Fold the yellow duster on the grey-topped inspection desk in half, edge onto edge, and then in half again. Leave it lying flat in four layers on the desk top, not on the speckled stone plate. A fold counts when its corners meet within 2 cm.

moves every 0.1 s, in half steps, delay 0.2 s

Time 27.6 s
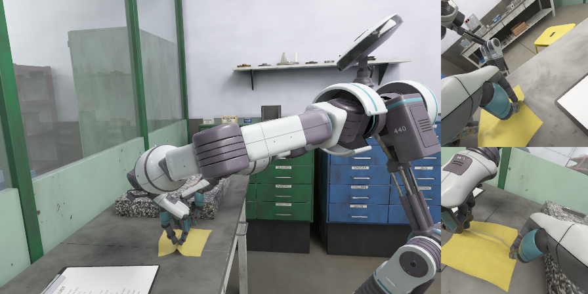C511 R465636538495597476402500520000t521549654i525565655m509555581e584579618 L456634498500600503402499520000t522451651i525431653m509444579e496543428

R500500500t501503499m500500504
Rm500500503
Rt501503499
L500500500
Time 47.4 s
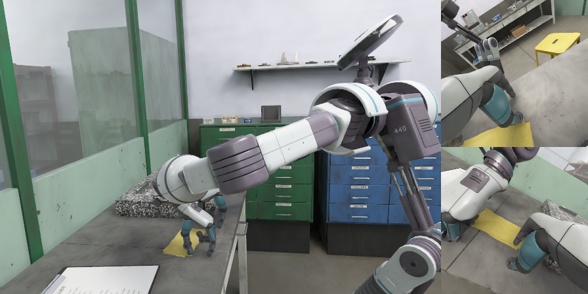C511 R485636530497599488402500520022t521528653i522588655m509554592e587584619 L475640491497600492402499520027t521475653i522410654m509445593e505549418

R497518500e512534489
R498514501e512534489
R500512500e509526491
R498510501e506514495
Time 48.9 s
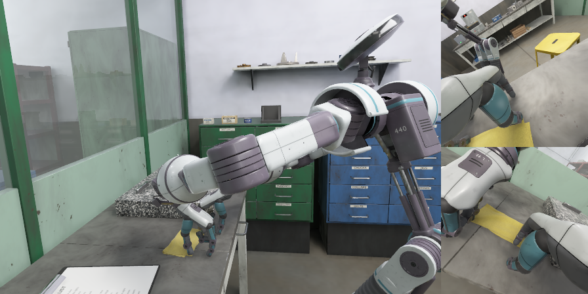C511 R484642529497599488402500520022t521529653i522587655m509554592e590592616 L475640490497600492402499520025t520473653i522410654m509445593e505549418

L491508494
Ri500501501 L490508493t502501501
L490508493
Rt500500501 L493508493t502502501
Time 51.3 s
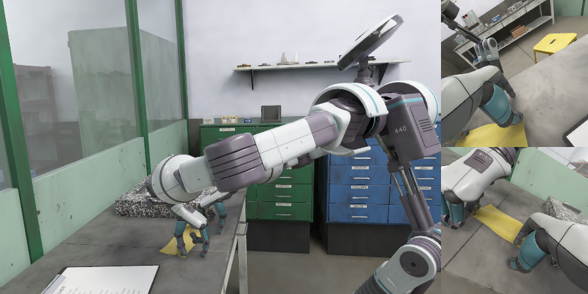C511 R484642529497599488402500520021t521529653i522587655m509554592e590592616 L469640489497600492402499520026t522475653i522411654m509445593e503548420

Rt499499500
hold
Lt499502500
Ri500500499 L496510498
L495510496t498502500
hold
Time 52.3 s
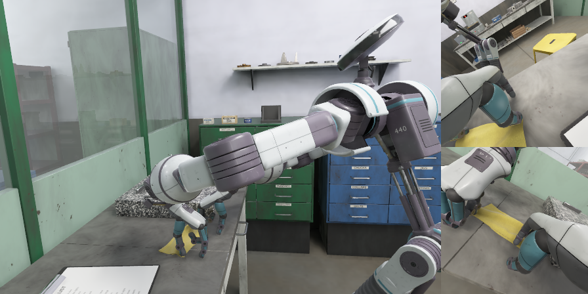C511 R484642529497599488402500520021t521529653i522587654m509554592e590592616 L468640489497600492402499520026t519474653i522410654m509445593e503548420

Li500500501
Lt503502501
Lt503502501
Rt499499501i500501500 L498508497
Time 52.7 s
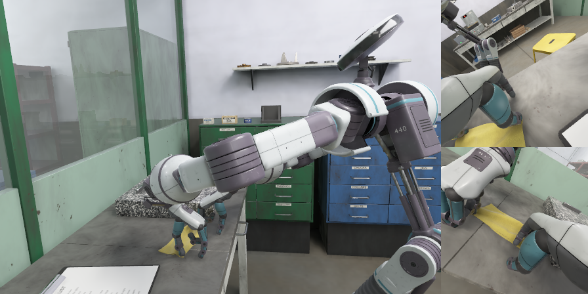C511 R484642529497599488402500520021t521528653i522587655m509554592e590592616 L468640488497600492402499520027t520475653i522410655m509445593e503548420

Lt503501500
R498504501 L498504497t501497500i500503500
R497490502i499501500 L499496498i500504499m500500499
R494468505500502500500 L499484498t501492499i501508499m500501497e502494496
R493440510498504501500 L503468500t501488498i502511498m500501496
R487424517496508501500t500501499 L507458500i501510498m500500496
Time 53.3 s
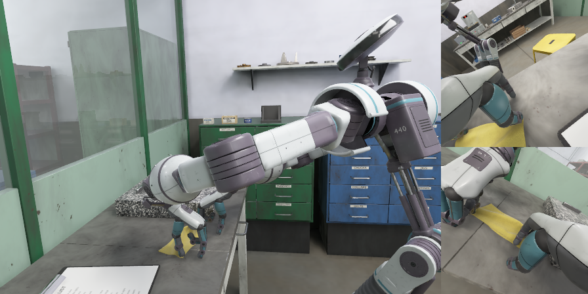C511 R484640530498599488402500520022t521528654i522588655m509554592e589590617 L468640488498600492402500520023t521473653i522413654m509445593e504548419

R483420524494514502500t501501499i500499500e486448518 L507456500t499503501i499495501m500500503
R477426526492516503500e482438520 L506460498m500500503
R474438529492518503500e483426524 L506468498
R475458527493516500500e487438519 L506474498m500500501
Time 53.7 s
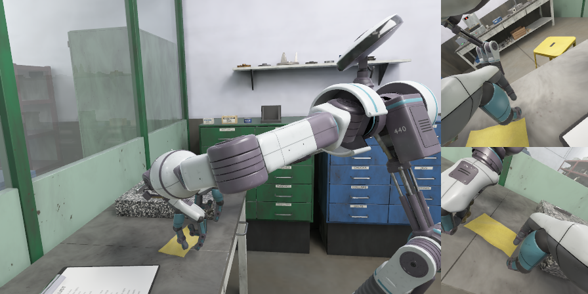C511 R481625534495599485404500528021t521529653i522587655m509554592e586581620 L469631488498600492402500520014t522466652i523418654m509446591e506549417

R479472525494514502500e494464512 L507480500
R487488517496510501500 L506488498t500501500
R494496509
L500500500
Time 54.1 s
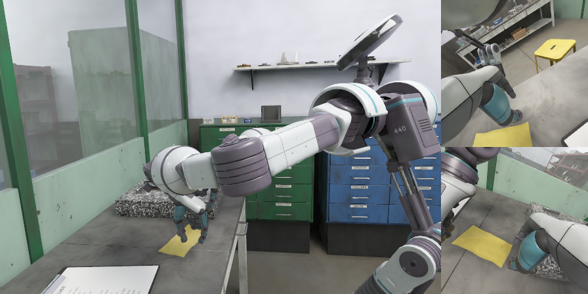C511 R476617539492598481407500538021t522529653i522587655m509554592e585573623 L470626488498600492402500520021t521471653i522413655m509446593e508550415

hold
hold
L500500500
hold
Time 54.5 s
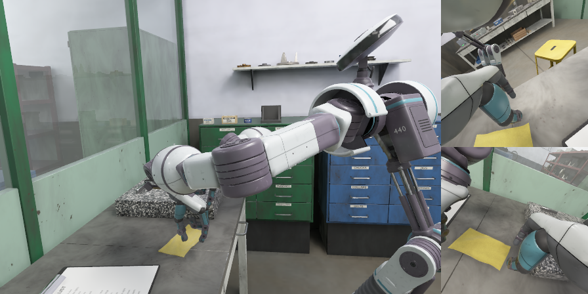C511 R476617539492598481408500539021t522529653i522587655m509554592e585573623 L470626488498600492402500520021t521471653i522413655m509446593e508550415

R502500499
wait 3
L499500506500490500500
L498500514498480501500
L496500522497468500500
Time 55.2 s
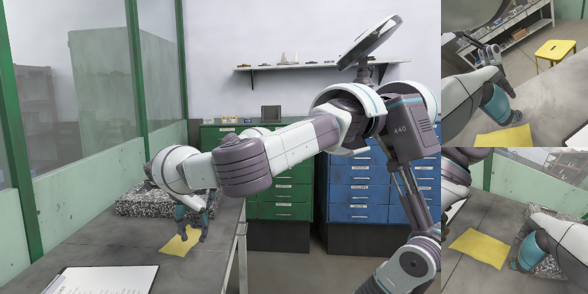C511 R476617539492598481408500539021t522529653i522587655m509554592e585573623 L470626488498600492402500518021t521471653i522413655m509446593e508550415

L495500531497458500500
L496502535500448500500
L494502536500444500500
L494502536500444500500
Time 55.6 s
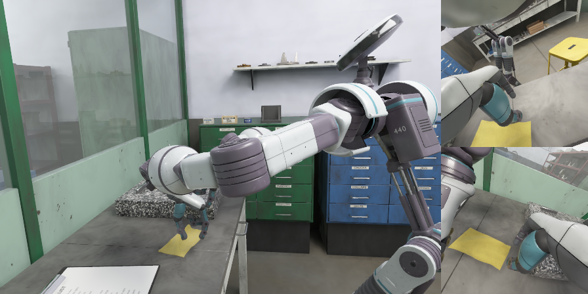C511 R476617539492598481408500539021t522529653i522587655m509554592e585573623 L470626493501599490400500495021t521471653i522413655m509446593e507550416

L494502536498446501500e509502491
L494504536498444501500
L494504536500444500500
L494504536502444499500
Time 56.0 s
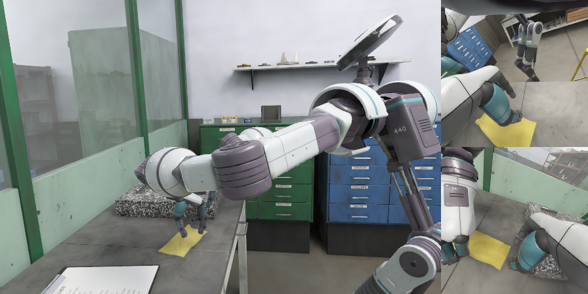C511 R476617539492598481408500539021t522529653i522587655m509554592e585572623 L468626501505599489412499452021t521471653i522413655m509446593e508551415

L494504536502444499500
L494504536500444500500e520512483
L496506535500446500500e520510483
L496504532500452500500e520508483
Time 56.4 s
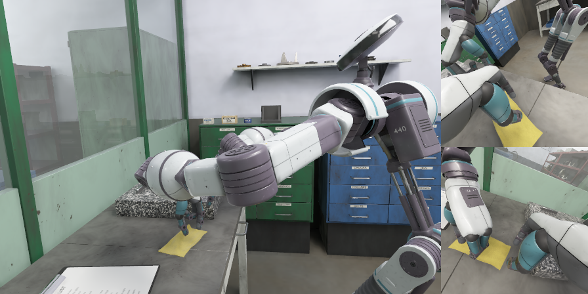C511 R476617539492598481408500539021t522529653i522587655m509554592e585573623 L467627509510599491437500422021t521471653i522413655m509446593e511554412

L496506525502460499500e518506484
L498514514503476500500e511508492
L501526504501490502500e506506495
L502532499501498502500e502502499
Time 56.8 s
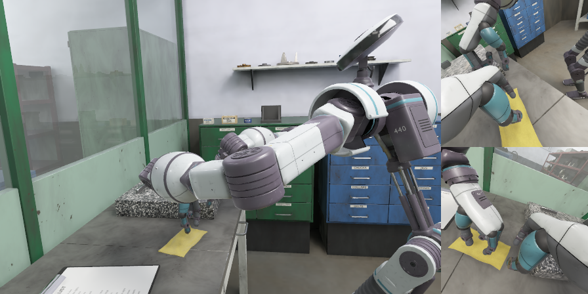C511 R476617539492598481408500539021t522529653i522587655m509554592e585573623 L467628514513599494461500408021t521471653i522413655m509446593e514555410

L500536497
L500536497
L500530500
L500524500
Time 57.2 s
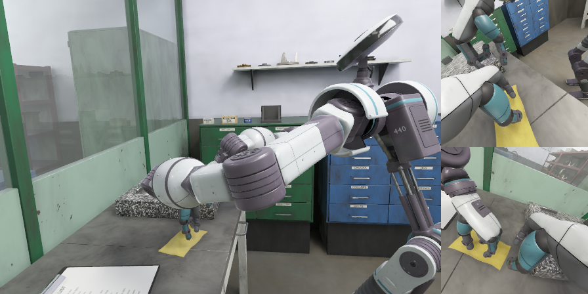C511 R476617539492598481408500539021t522529653i522587655m509554592e585573623 L467635514513599495461500408021t521471653i522413655m509446593e514555410

L500518500
L502514499
L502512499
L500512500
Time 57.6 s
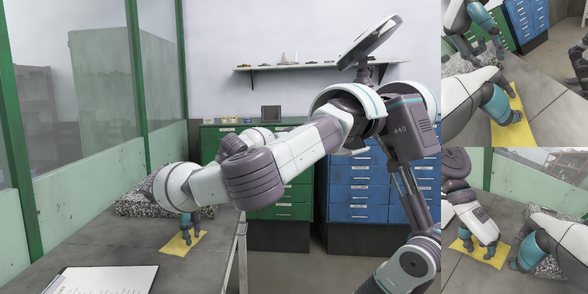C511 R476617539492598481408500539021t522529653i522587655m509554592e585573623 L467639514513599495461500408021t521471653i522413655m509446593e513555411

L500512500
R498502504500498500500 L500512500500506500500
R497502510500496500500 L503512500502516499500
R497502512500494500500 L505512504501528502500t500499500
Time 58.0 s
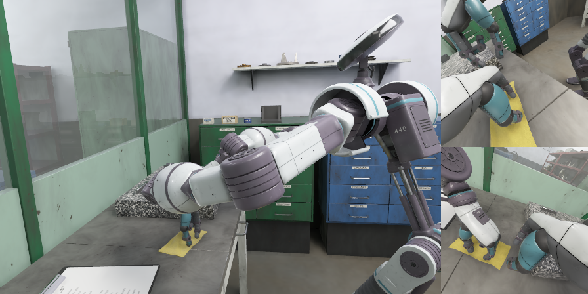C511 R476617539492598481408500539021t522529653i522587655m509554592e585573623 L467640514512599495461500408022t521472653i522414655m509446593e513555411

R497502512500492500500 L507512507501538502500e465476530
R497504512500492500500 L510512507501546502500
R497504512500492500500 L509512506501550502500i500498501
R497504512500490500500 L509512506501550502500t498499500
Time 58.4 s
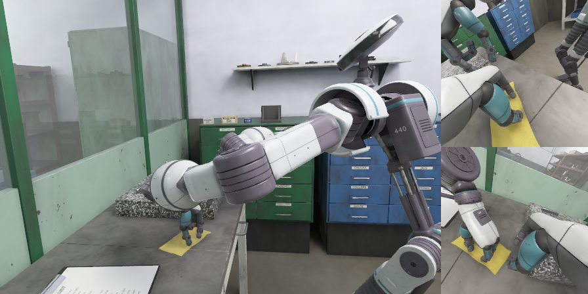C511 R476617542493598481406500534021t522529653i522587655m509554592e586572625 L468640515509599493440500420021t523472653i522414655m509446593e506552417

R497504510500490500500 L509512506503550500500i499497500
R497506510500490500500 L509512506503550500500t498499500
R497506507500490500500 L509512506500550500500i499496500
R495506506500490500500 L509512506500550500500
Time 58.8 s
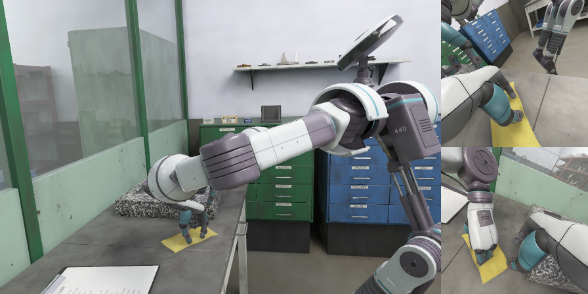C511 R476618544494598480404500527021t522529653i522587655m509554592e588572628 L470640517505600493416500446021t522471653i522414654m509446593e499548424

R495508503500488500500 L509512506502550499500t497499500
R496508501500488500500 L509512506504550499500
R496506498500488500500 L509512506504548499500i499497501
R497508495502490499500 L508512504502544499500
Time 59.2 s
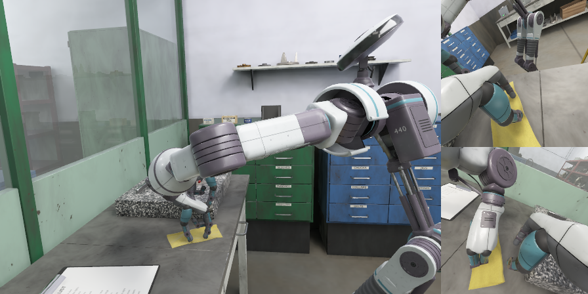C511 R475619545495598480402500520021t522529653i522587655m509554592e588572629 L472640518502600493404500473021t522471653i522413654m509446593e494544431

R495510494502490499500 L506512505502538499500t497501500
R496510491500490500500 L505512504502530499500t498501500
R496508491500490500500 L503510500500520500500
R496508488500490500500 L502498499500512500500t499501500
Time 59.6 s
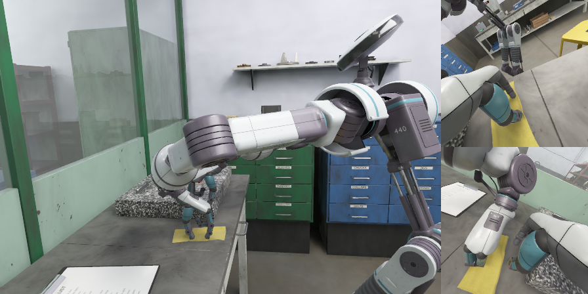C511 R475621543497598481401500513021t522529653i522587655m509554592e588571629 L473640520500600495400500501020t521470653i522413655m509446593e490539438

R497508485500490500500 L502484499500504500500t499501500
R497510485500490500500 L500466500500498500500
R498508484500490500500 L503450500500492500500t501501500i500501500
R499508486500492500500 L504444499500488500500i500502499
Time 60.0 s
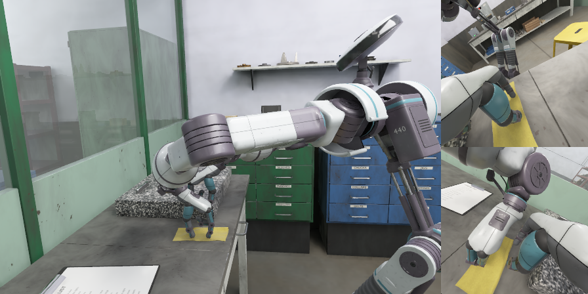C511 R474622541499598481400500506021t522529653i522587655m509554592e588572628 L473638520499600495400500508022t520471653i522410655m509446593e489539439

R499508486500492500500 L504446499500488500500
R499508486500494500500 L501458502500490500500t501500500
R498506487500494500500 L501474502
L501488502
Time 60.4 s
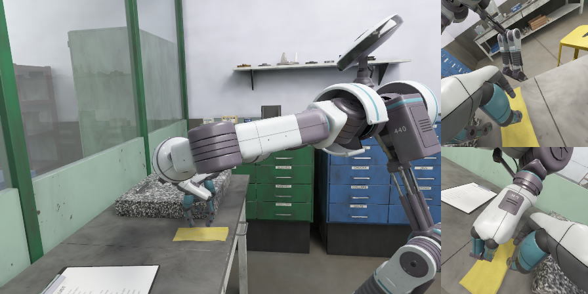C511 R474624538500598481400500500021t522529653i522587655m509554592e587572626 L474627520499600495400499500022t521471653i522412654m509446593e493542433

hold
R500500500 L500500500500498500500
hold
hold
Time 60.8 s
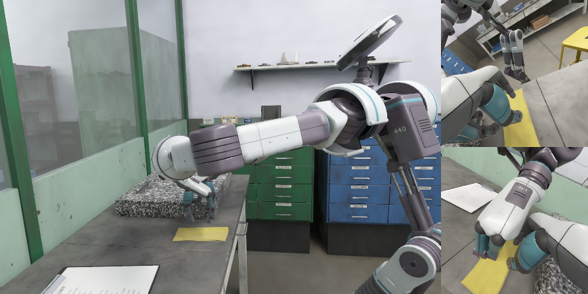C511 R474624536500598481400500498021t522529653i522587655m509554592e586572625 L474624520500600495400499498022t521471653i522412654m509446593e494543431

R503518500500504500500 L500516500500504500500
R506534501500506500500e508526494 L498530501499506498500
R509550499500508500500 L497544502499508498500
R507552500500508500500 L495546503500510500500
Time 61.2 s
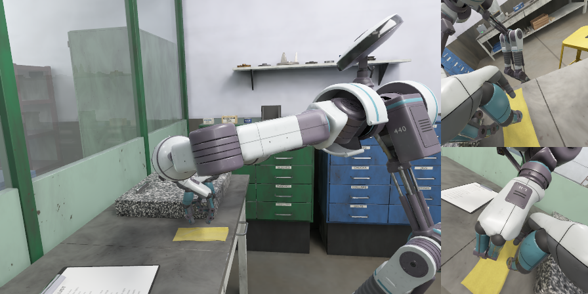C511 R474626536500598481400500499021t522529653i522587655m509554592e586572625 L474626520499600495400499500022t521471653i522412654m509446593e494543432

R507552500500508500500 L497546502500508500500
R506544501500508500500 L498538501500506500500
R504536499 L498530501
R503528500 L499524498500502500500e495500511
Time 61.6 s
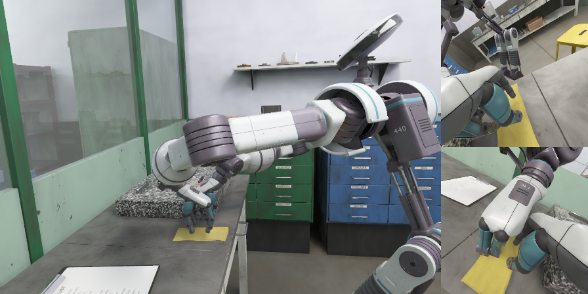C511 R476637536499598481400500506021t522529653i522587655m509554592e588580624 L473636520500600495400500506022t521471653i522412654m509446593e489538439

R500520500e506524495 L500518500e496504505
R500516500e509532491 L500514500
R500512500e510532490 L500510500
R500514500i500501500e510530490 L500512500
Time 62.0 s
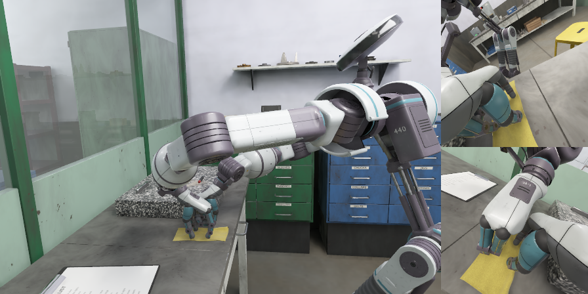C511 R476642536499598481400500506021t522529653i522587655m509554592e590585622 L473640520500600495400500506022t521471653i522412654m509446593e488538440

Rt500500501e507522493 L499512498t500496500i500503500m500500499
L499512498t500492499i501506499m500501496
Rt500499501 Li501506499
Lm500500496
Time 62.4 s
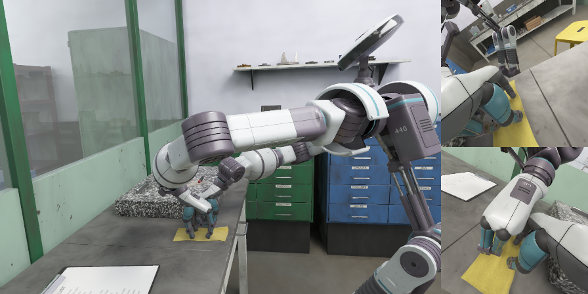C511 R476642536499598481400500506020t522530653i522588655m509554592e591588621 L473640521499600495400499506019t522469653i523415654m509446591e488538441

Rt499498500 Lt500499500i500501500m500500496
Li500499501m500500496
Lt500502501i500498501m500499497
Rt499500500i500499500 Lt500500501i500499500m500499500
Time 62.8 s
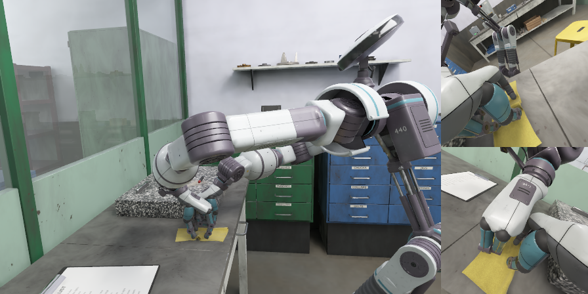C511 R476642536499598481400500506021t522530653i522587655m509554592e590588621 L473640521499600495400499506012t522465652i523418654m509447586e488538441

Rt500504500i501496500 Lt500496500i500504500
Lt501491498i501508498m500499499
Ri500496500 Lt501491498i501509498m500500496
Rt500503500i500496500 Lt500492498i501507498
Rt499503500i500496500 Lm500500496
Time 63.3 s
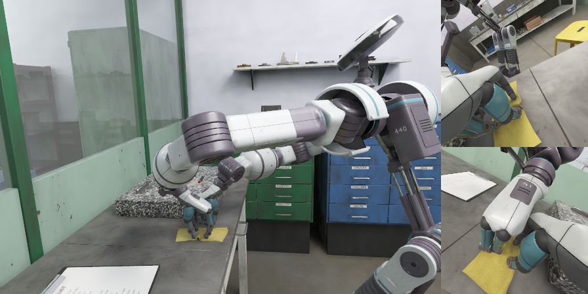C511 R476642536499598481400500506017t522532653i523584655m509554592e590588621 L474640521499600495400500506005t522460651i524423653m509445585e488538441

Rt499503500i500496500 Lt500498500m500499497
Rt499503500i500496500 Lt500499500i500502500
Rt499503500i501496500 Lt500499500
Rt499503500i501496500 Lt500498500i500502500
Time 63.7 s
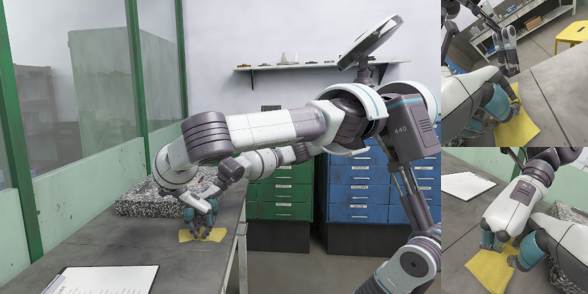C511 R476642536499598481400500506012t523534653i523580655m509554592e590588621 L473641521500600495400500506000t522454650i525428652m509445580e488538441

Rt499504500i501496500 Li500502500m500500499
Ri500496500 Lt500498500i500503500
Rt498504500i500496500
Rt498504500i500496500 Lt500498500i500503500
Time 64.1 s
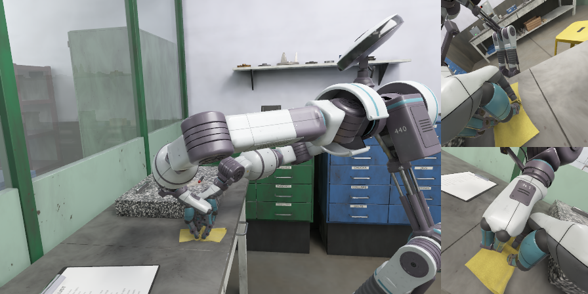C511 R476642536499598481400500506007t523537653i524575655m509554592e590588621 L474641520500600495400500506000t522453650i525429652m509445579e488538441

Rt498504500i500496500 Lt500497500
Rt498504500i500496500 Li500503499
Rt499504500i501496500 Lt500496499i500504499
Rt499504500i501496500 Lt500496499i501504499
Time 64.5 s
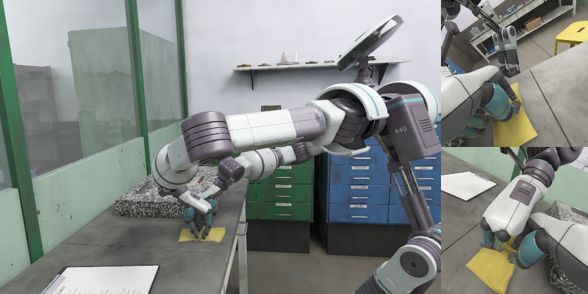C511 R476642536499598481400500506001t523541653i524571655m509554592e590588621 L474640520500600495400500506000t522453651i525430653m509445578e488538441

Rt499504500i501496500
Rt498505500i500496500 Li501505499
Rt498500500i500495499 Lt500495499
Ri501495499
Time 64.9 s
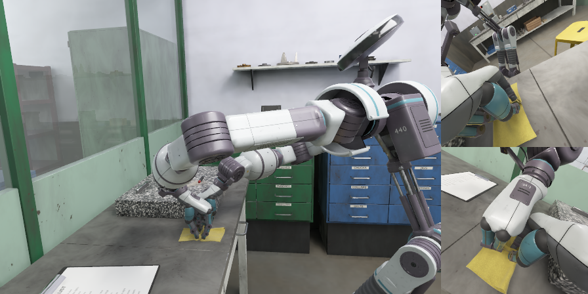C511 R476642536499598481400500506000t523544653i525567655m509554592e590588621 L474640520500600495400500506000t522452651i525430653m509445578e488538441

Rt499506498i501494498
Rt500511497i502491497m500500497 Lt500494499
Rt500516496i502487496m500499496 Li501506498
hold
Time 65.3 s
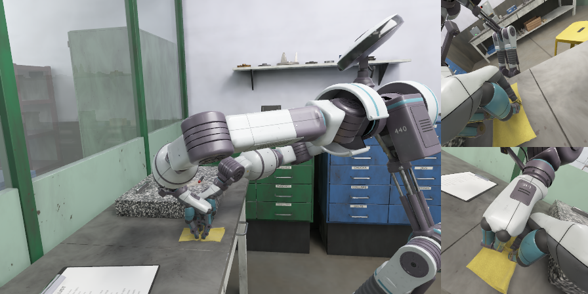C511 R476642536499598481400500506000t522544654i525564655m509554592e590588621 L474640521500600495400500506000t522452651i525431653m509445578e488538441

Rt500517495i502487495m500500496
Rm500500496 Lt500494498i501507498
Rm500500496
Rm500500496
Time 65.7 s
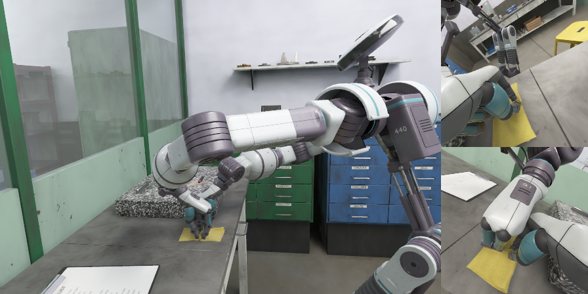C511 R476642536499598481400500506000t522546654i526566655m509554588e590588621 L474640521500600495400500506000t522452652i525430653m509445578e488538441

Rm500500496
Rm500500496
Rm500501497
R498512501 L499508498
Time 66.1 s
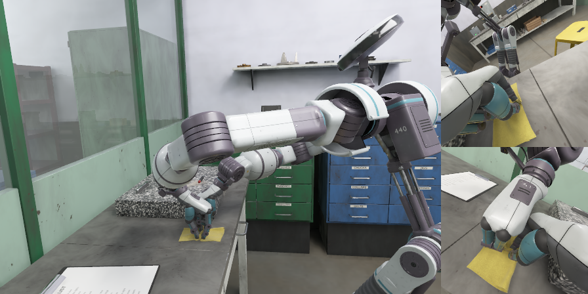C511 R476642536499598481400500506000t523546653i526566656m509554582e590588621 L474640521500600495400500506000t522452652i525430653m509445578e488538441

R500502503m500502498 L499498498
R501488502 L502488499
R507478500 L507476500
R513470498 L513470501
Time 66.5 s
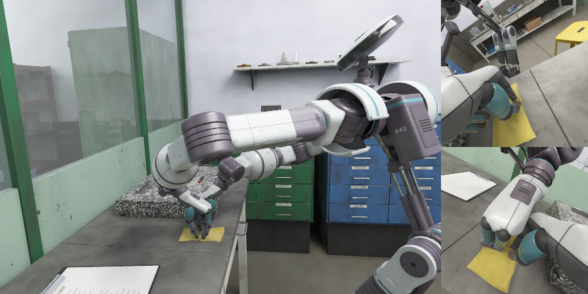C511 R477642536499598481400500506000t522546653i526566656m509555579e590588621 L474640520500600495400500506000t522452652i525430654m509445578e488538440

R515474497 L514474499
R510480497 L512482499
L504492499
R500498500
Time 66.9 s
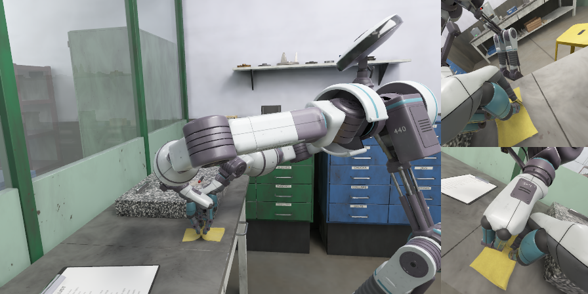C511 R478636536499598481400500506000t522546653i526566656m509556578e591586623 L476635520500600495400500507000t522452652i525430654m509445578e490540437

hold
hold
hold
hold
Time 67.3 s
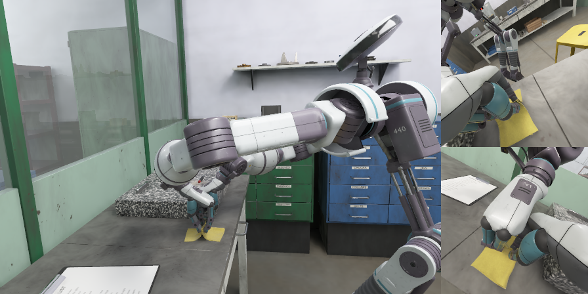C511 R479635536499598481400500506000t522546653i526566656m509556578e591585624 L476634520500600495400500506000t522452652i525430654m509445578e491540436

R509486499 L510484500
R520468498 L522466499
R536448496 L536450496
R550442494 L548444495
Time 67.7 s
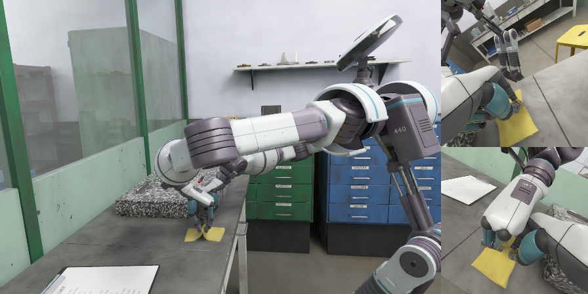C511 R480634536499598481400500506000t522546653i526566656m509556578e591584625 L477632520500600495400500506000t522452652i525430654m509445578e492541434

R563446494e518490529 L560446494e526520464
R568454495 L567454494
R570466494 L571466493
R567474494 L567474494
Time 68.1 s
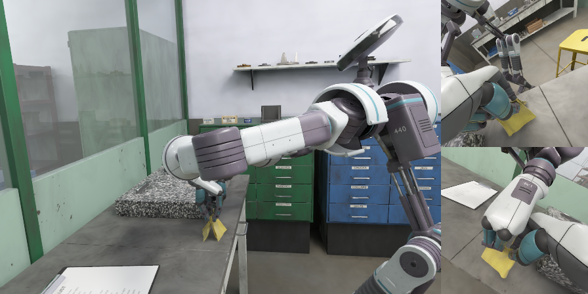C511 R490622535498598481400499506000t522546653i526566656m509556578e595581631 L488621519499600495400500506000t522452652i525430654m509445578e498546426

R560486494 L560484494
R548496495 L548494495
R534504495 L533502498
R519508499 L519506499
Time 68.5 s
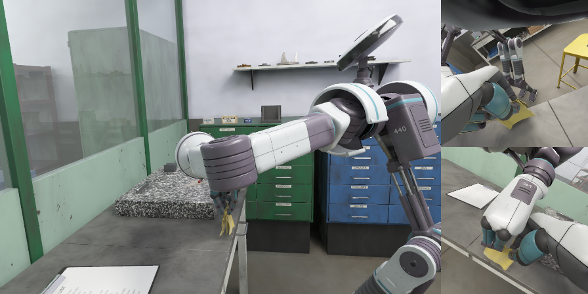C511 R503617534498598481400499507000t522546653i526566656m509556578e599581636 L501616518499600495400499507000t522452652i525430654m509445578e502550422

R500506500 L499506498
R481504501499500498500 L481506501
R462506502 L462508502
R449512505 L449514505
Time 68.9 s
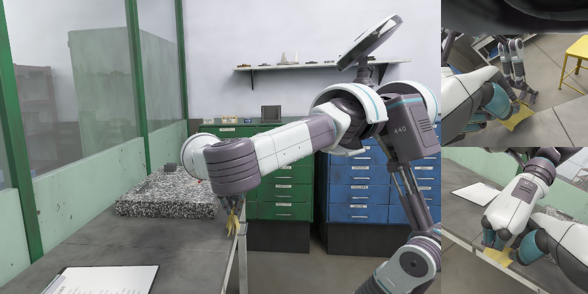C511 R506618533498598481400500506000t522546653i526566656m509556578e599581636 L503617518500600495400500506000t522452652i525430654m509445578e502550421

R441516508e481504477 L440516506
R437516506 L439516507
R437516506 L437516506
R437514506 L436514507
